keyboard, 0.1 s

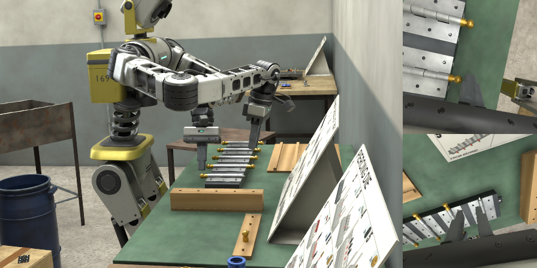R 129 382 1549, -21 98 3, -29 -4 -96, 24. L -23 471 1652, -7 94 -34, -98 -1 20, 0. Base. Camera 511, -1 22 98, 100 5 0

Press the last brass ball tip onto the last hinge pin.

R> a2 r5 s17 k1 e2 l3
